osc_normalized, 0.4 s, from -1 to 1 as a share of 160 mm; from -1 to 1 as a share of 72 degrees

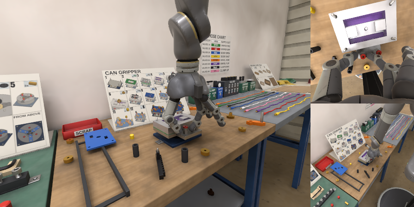R 472 53 66, 16 -9 -98, -23 -97 5, 25, tips 0 -25 176, 30 113 166, 0 23 178, -30 114 166. Base. Camera 153 340 241, 85 -48 -22, -50 -86 -6

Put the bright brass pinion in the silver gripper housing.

[0.012, -0.083, 0.166, 0.004, 0.006, -0.004, 0.67, 0.000, 0.000, 0.000, 0.000, 0.026, -0.021, 0.000, 0.000, 0.000, 0.000, 0.028, -0.027, 0.000, 0.000, 0.000]
